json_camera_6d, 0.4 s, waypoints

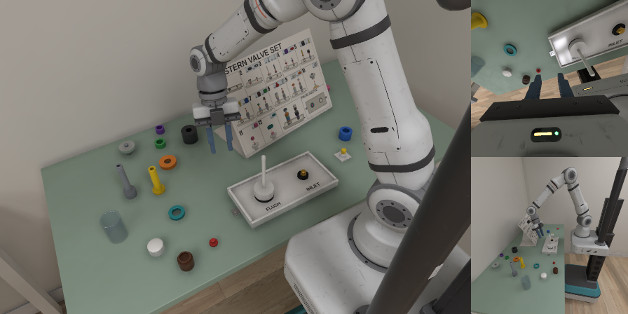R -37 -26 907, 12 89 45, 98 -17 8, 33. Base. Camera 1627, -7 -71 -70
{"arm": {"position": [-0.037, -0.026, 0.907], "rotation": [-0.143, -0.431, 0.891, 0.982, -0.171, 0.075], "gripper": 0.033}, "base": [0.000, 0.000, 0.000]}

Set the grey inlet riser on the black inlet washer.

{"arm": {"position": [-0.180, -0.023, 0.932], "rotation": [-0.556, -0.419, 0.718, 0.815, -0.444, 0.372], "gripper": 0.033}, "base": [0.000, 0.000, 0.000]}
